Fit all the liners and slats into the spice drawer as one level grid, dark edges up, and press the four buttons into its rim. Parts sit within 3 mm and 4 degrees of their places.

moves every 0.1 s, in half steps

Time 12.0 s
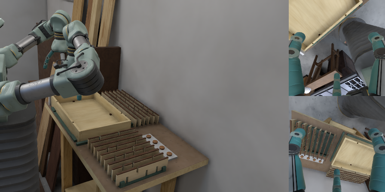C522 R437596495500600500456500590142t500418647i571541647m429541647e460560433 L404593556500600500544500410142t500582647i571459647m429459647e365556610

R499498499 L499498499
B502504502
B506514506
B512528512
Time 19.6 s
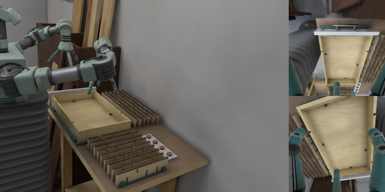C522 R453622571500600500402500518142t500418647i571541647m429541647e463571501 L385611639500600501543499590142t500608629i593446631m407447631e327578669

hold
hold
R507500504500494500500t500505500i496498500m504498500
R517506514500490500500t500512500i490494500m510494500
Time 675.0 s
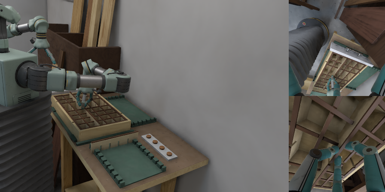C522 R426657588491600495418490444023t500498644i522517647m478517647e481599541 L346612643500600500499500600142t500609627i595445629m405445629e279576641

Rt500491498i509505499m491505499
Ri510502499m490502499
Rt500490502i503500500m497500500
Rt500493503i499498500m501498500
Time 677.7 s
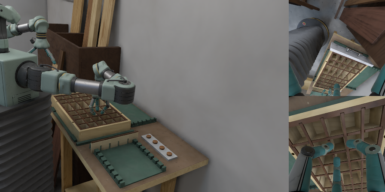C522 R455650557499600500401499517039t500483647i528516647m472516647e487594495 L346612643500600500499500600142t500609627i595445629m405445629e279576641

R554496429503544500500
R551500426501544501500e476498397
R549502425503544503500
R549502428503544503500
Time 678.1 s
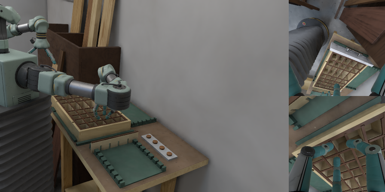C522 R463650546499600501408498539039t500483647i528516647m472516647e483593476 L346612643500600500499500600142t500609627i595445629m405445629e279576641

R549500431503542503500
R549500431501542501500e463492418
R549502428500542503500
R548502426500544503500
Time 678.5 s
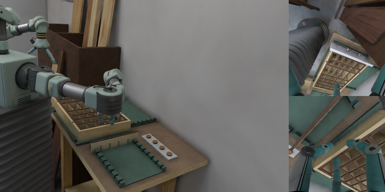C522 R472651533497600503423496563039t500483647i528516647m472516647e476592461 L346612643500600500499500600142t500609627i595445629m405445629e279577641

R549502428503544503500
R544506433503540503500
R538512442501534501500e467500453
R525520460500522503500
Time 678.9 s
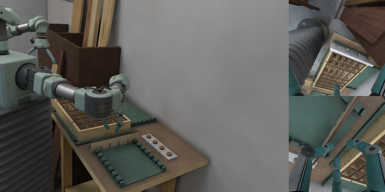C522 R480652521496600505440493580039t500483647i528516647m472516647e469590449 L346612643500600500499500600142t500609627i595445629m405445629e280577641

R513524479
R503520492500504500500
hold
hold
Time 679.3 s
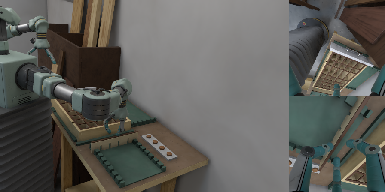C522 R482656519496600506444493583039t500483647i528516647m472516647e467591447 L346612643500600500499500600142t500609627i595445629m405445629e280577641

hold
hold
hold
hold
R497496503
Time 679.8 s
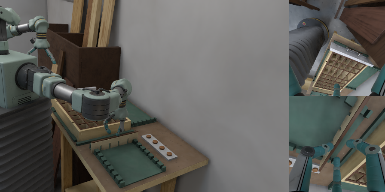C522 R482656519496600506444493583039t500483647i528516647m472516647e467591447 L346612643500600500499500600142t500609627i595445629m405445629e279577641

hold
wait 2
R497498497
hold
Ri493496500m507496500
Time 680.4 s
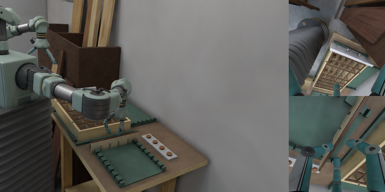C522 R482656519496600506444493583039t500483647i528516647m472516647e467591447 L346612643500600500499500600142t500609627i595445629m405445629e279577641

hold
hold
hold
hold
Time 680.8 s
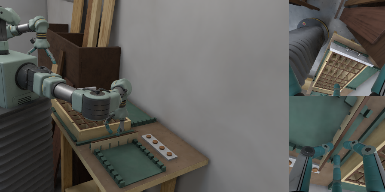C522 R482656519496600505444493583028t500483647i521512647m479512647e467591447 L346612643500600500499500600142t500609627i595445629m405445629e279577641

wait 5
R497498500
R497500500
R496504501
R496508501
R496510501
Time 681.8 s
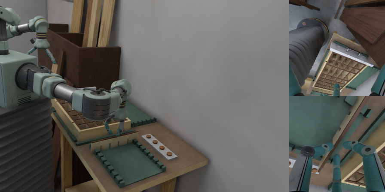C522 R482657519496600505444493583028t500483647i521512647m479512647e468591448 L346612643500600500499500600142t500609627i595445629m405445629e279577641

R496510501
R496510501
R497512500
R497512500
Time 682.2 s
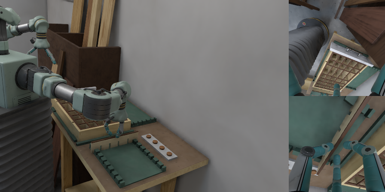C522 R482659520496600505444493583028t500483647i521512647m479512647e468591448 L346612643500600500499500600142t500609627i595445629m405445629e279577641

R499510499
R497508500
R496508499
R496508499
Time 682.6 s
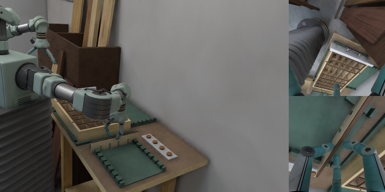C522 R482661520496600505444493583028t500483647i521512647m479512647e468591449 L346612643500600500499500600142t500609627i595445629m405445629e279577641

R497506497
R500504494
hold
hold
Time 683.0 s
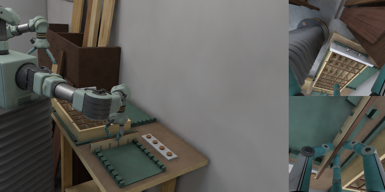C522 R482663519496600505444493583028t500483647i521512647m479512647e468591448 L346612643500600500499500600142t500609627i595445629m405445629e279577641

hold
Rt500504500
Rt500516496
Rt500516496
hold
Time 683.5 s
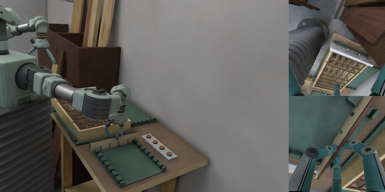C522 R482663519496600505444493583022t500493645i521513647m479513647e468591448 L346612643500600500499500600142t500609627i595445629m405445629e279577641

Rt500513494m499499499
Rt500516492i501496500m499496498
R497496500t500516492i501494500m499494498
Rt500515492i501491499m500491498
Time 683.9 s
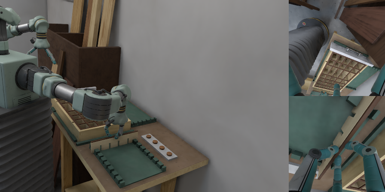C522 R482663519496600505444493583022t500497645i522515647m478516647e468591448 L346612643500600500500500600142t500609627i595445629m405445629e280577641

Ri501488498m500488498
R496496501501498499500i500486497m501485497
hold
hold
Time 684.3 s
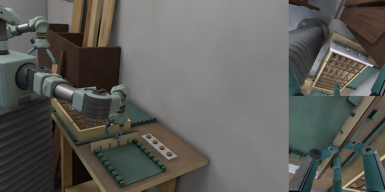C522 R482663519496600506444493582021t500496646i522514647m478514647e468591448 L346612643500600500499500600142t500609627i595445629m405445629e279577641

Ri499498499m501497500
Ri499496499m501496500
Ri499494498m501494499
R497496500503500503500i499490498m502490499
R497496500506500503500i499487498m502487498
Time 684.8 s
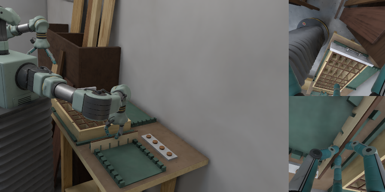C522 R482663519496600506444493582022t500497645i521516647m478516647e468591448 L346612643500600500500500600142t500609627i595445629m405445629e279577641

R499496499507500504500i499485497m502484497
R500496497508500506500
R501494496508500506500
R503490494
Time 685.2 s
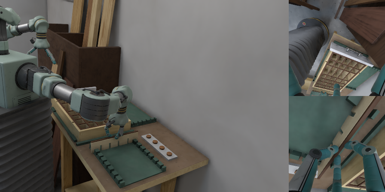C522 R482663519494599510444488582021t500496646i522514647m478514648e466591446 L346612643500600500499500600142t500609627i595445629m405445629e279577641

R500486494
R500484497501500501500
R497482500
R497482500
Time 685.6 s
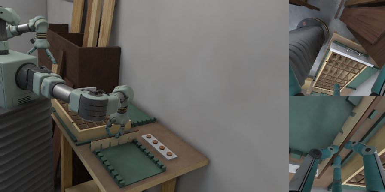C522 R483661518492599512444486582021t500496646i522514647m478514648e465591445 L346612643500600500499500600142t500609627i595445629m405445629e279577641

R497482500
R497482500
R497482500
R497482497
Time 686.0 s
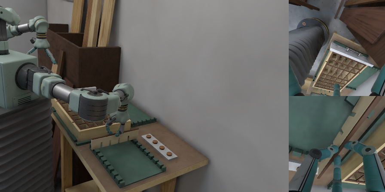C522 R483658518492599512444486582021t500496646i522514647m478514648e465590445 L346612643500600500499500600142t500609627i595445629m405445629e279577641

R497484497
R497486497
hold
hold
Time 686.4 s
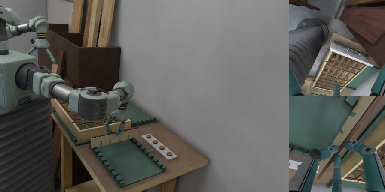C522 R483656518492599512444486582021t500496646i522514647m478514648e465590445 L346612643500600500499500600142t500609627i595445629m405445629e279577641

hold
R496484501
R493470504
R492448509
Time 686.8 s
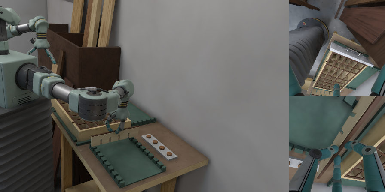C522 R482654518492599512444486582021t500496646i522514647m478514648e465590445 L346612643500600500499500600142t500609627i595445629m405445629e279577641

R487436510e509502508
R483424520
R476424533
R465446552
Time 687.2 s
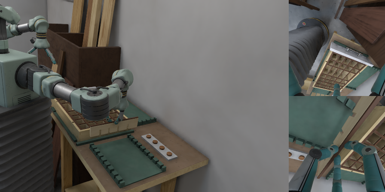C522 R480642522492599512444486582021t500496646i522514647m478514648e467590447 L346612643500600500499500600142t500609627i595445629m405445629e279576641

R453470567
R442490575
R439496578
R437498578
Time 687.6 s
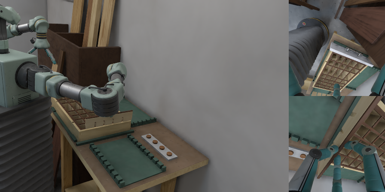C522 R471640535492599511444486582021t500496646i522514647m478514648e474590457 L346612643500600500499500600142t500609627i595445629m405445629e279576641

R437498581501500499500
R439500581
R439500581
R441498582
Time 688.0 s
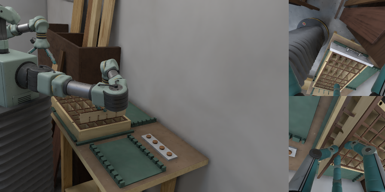C522 R461641549493599512444486582021t500496646i522514647m478514648e482591473 L346612643500600500499500600142t500609627i595445629m405445629e279576641

R439494584
R438492582500500500500
R439492581
R441492582
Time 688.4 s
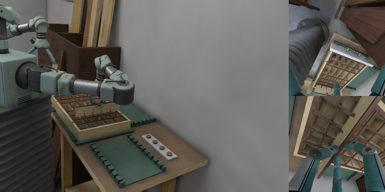C522 R451640564493599511444487582021t500496646i522514647m478514648e487593493 L346612643500600500499500600142t500609627i595445629m405445629e279576641

R441494585
R442496586
R441498585
R442498581501500499500
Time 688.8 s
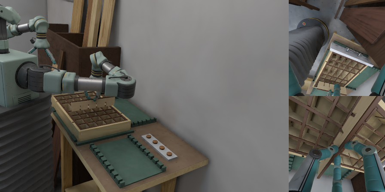C522 R443640577493599511444487582021t500496646i522514647m478514648e488594514 L346612643500600500499500600142t500609627i595445629m405445629e279576641

R442496581e479498615
R442496581
R439496581
R441502574
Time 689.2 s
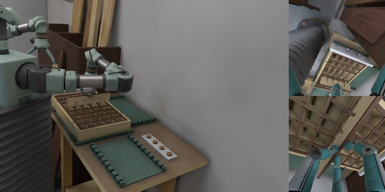C522 R432640593493599511444487582021t500496646i522514647m478514648e484594533 L346612643500600500499500600142t500609627i595445629m405445629e279576641

R449506565
R462510550
R475508534
R486504517
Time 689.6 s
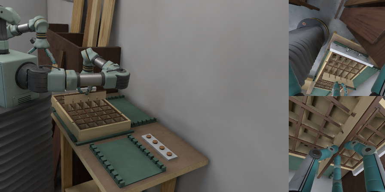C522 R426642601493599511444487582021t500496646i522514647m478514648e479595545 L346612643500600500499500600142t500609627i595445629m405445629e279576641

hold
hold
R499498499
hold
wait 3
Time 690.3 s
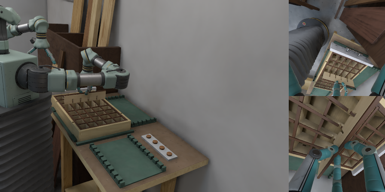C522 R426642602493599512444486582021t500496646i522514647m478514648e478596546 L346612643500600500499500600142t500609627i595445629m405445629e279576641

R501498496
hold
hold
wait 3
R499500496499500499500
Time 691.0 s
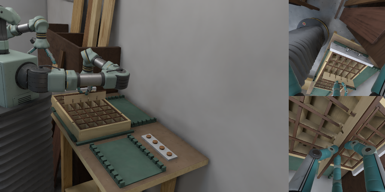C522 R426642602493599512444486582021t500496646i522514647m478514648e479596546 L346612643500600500499500600142t500609627i595445629m405445629e279576641

R497502494
R497504494
R497504494
R497506494499498499500
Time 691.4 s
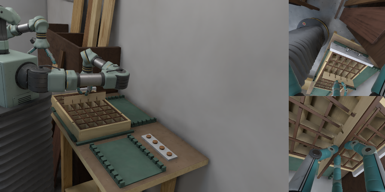C522 R426643601494599511444487582021t500496646i522514647m478514648e478596546 L346612643500600500499500600142t500609627i595445629m405445629e279576641

R497508494
R497508494
R497506494499500499500
hold
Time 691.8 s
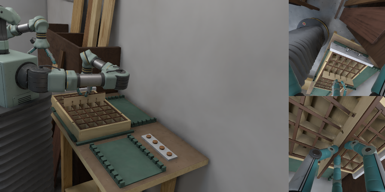C522 R426644601494599510443488581021t500496646i522514647m478514648e478597546 L346612643500600500499500600142t500609627i595445629m405445629e279576641

R499500496
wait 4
R500498497
hold
hold
R499500499
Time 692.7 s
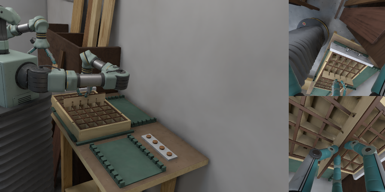C522 R426645600495599510443489582021t500496646i522514647m478514648e478597546 L346612643500600500499500600142t500609627i595445629m405445629e279576641

hold
R499502499
hold
R499502499
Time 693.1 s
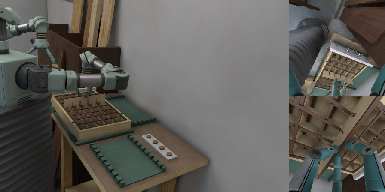C522 R426646600495599510443489582021t500496646i522514647m478514648e478597546 L346612643500600500499500600142t500609627i595445629m405445629e279576641

R499502499
R499502499
R499502499
hold
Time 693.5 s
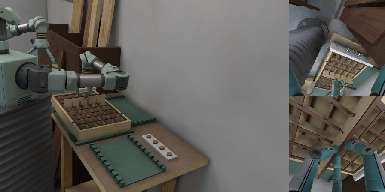C522 R425647601495599510443489582021t500496646i522514647m478514648e478598546 L346612643500600500499500600142t500609627i595445629m405445629e279576641

R500502497
hold
hold
hold
hold
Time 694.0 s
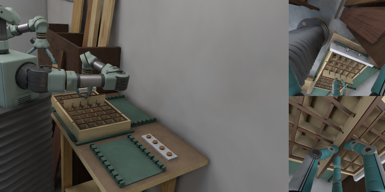C522 R426647601495599510443489582021t500496646i522514647m478514648e478598546 L346612643500600500499500600142t500609627i595445629m405445629e279576641

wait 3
R500500497
R500504497
R500508497
R499510499
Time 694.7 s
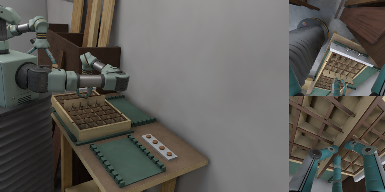C522 R426648601495599510443489582021t500495646i522514647m478513648e478599546 L346612643500600500499500600142t500609627i595445629m405445629e279576641

R499512499
R499512499
R499512499
R499510499
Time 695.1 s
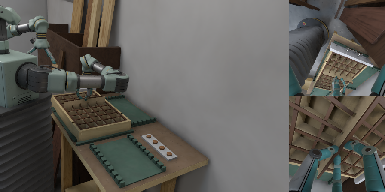C522 R426651601495599510443489582021t500495646i522514647m478513648e478600546 L346612643500600500499500600142t500609627i595445629m405445629e279576641

R499508499
R499506499
R499504499
R499504499
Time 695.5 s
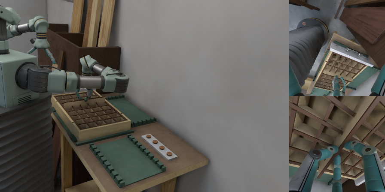C522 R426652601495599510443489582021t500495646i522514647m478514648e478601546 L346612643500600500499500600142t500609627i595445629m405445629e279576641

hold
hold
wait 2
R497498497
hold
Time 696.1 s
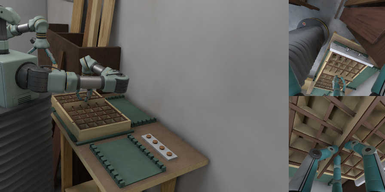C522 R426653601495599510443489582021t500495646i522514647m478513648e478602546 L346612643500600500499500600142t500609627i595445629m405445629e279576641

R496500499
R499502499
R499504499
R500504497
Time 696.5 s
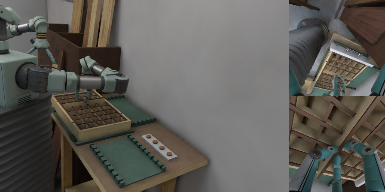C522 R425654601495599510443489582021t500495646i522514647m478513648e478602546 L346612643500600500499500600142t500609627i595445629m405445629e279576641

R499504496
R499504496
R499504496
R499506499499500501500
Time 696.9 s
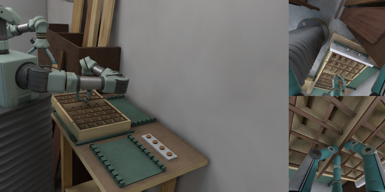C522 R425655601495599510443489582021t500495646i522514647m478513648e478603546 L346612643500600500499500600142t500609627i595445629m405445629e279576641

R499496499500500500500
hold
hold
hold
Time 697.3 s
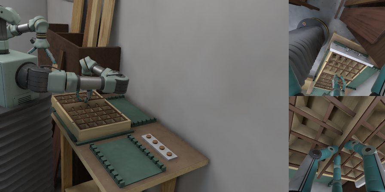C522 R425654601495599510443489582021t500495646i522514647m478513648e478603546 L346612643500600500499500600142t500609627i595445629m405445629e279576641

hold
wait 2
R499498499499500501500
hold
R500500500
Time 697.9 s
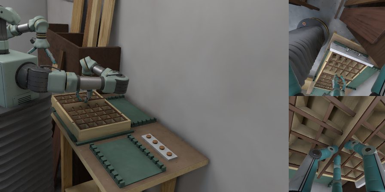C522 R425654601495599509443489582021t500495646i522514647m478513648e478603546 L346612643500600500499500600142t500609627i595445629m405445629e279576641

R499502499
R499504499
R499506499
R500506497
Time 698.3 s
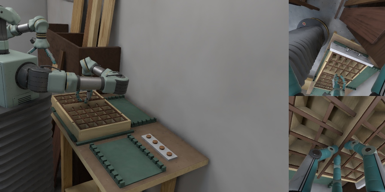C522 R425655601494599509443489582021t500495646i522514647m478513648e478603546 L346612643500600500499500600142t500609627i595445629m405445629e279576641

R500506497
hold
R499500499
hold
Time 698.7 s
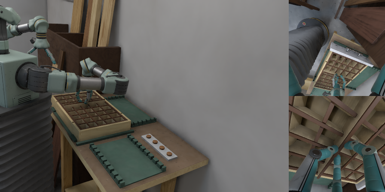C522 R425656601494599509443489582021t500495646i522514647m478513648e478604546 L346612643500600500499500600142t500609627i595445629m405445629e279576641

hold
hold
Rt500495499i507504500m493504500
Rt500491499i509505500m491505500
Rt500491498i509505499m491505499
